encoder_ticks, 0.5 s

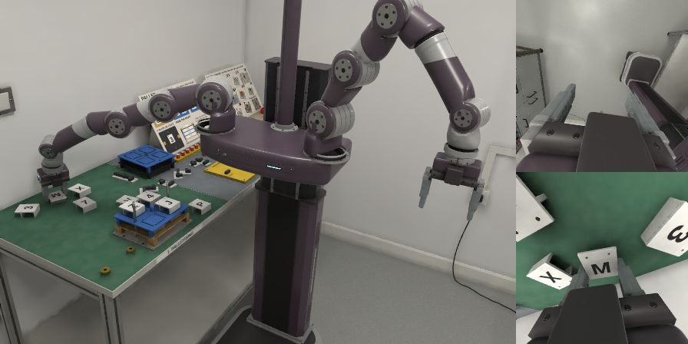R joints 66 104 -3 18 -17 49 -123, 262 -757 22, -12 -28 -95, 92 -38 0, 52. L joints 72 22 0 116 0 42 -72, 174 527 324, 0 0 -100, 0 -100 0, 94. Torso joints 841. Base. Camera 1167 547 817, -80 -42 -43, -48 88 4
2796,3236,2015,2254,1855,2610,644,52,2862,2298,2050,3367,2048,2525,1234,94,841,0,0,2048

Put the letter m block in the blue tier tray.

2796,3208,2016,2302,1850,2592,652,42,2863,2297,2050,3367,2048,2527,1233,94,840,0,0,2048
